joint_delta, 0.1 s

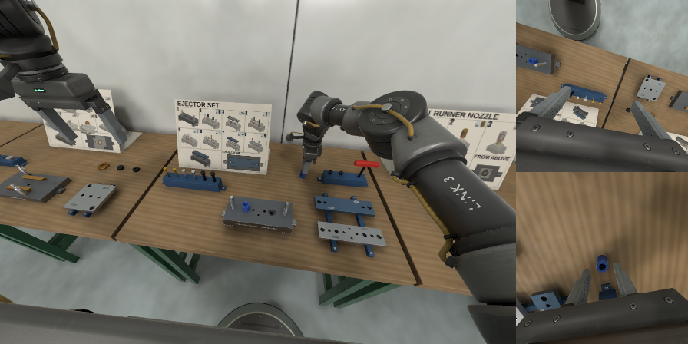R joints 98 -1 -132 45 -64 35 -126, 677 -147 62, 0 0 -100, 100 -5 0, 41. L joints -15 142 28 112 -69 47 142, 419 395 361, 0 0 -100, 0 100 0, 110. Torso joints 731. Base. Camera 131 7 578, 69 6 -72, 9 -100 0

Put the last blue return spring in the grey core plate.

R491499496494506499500503
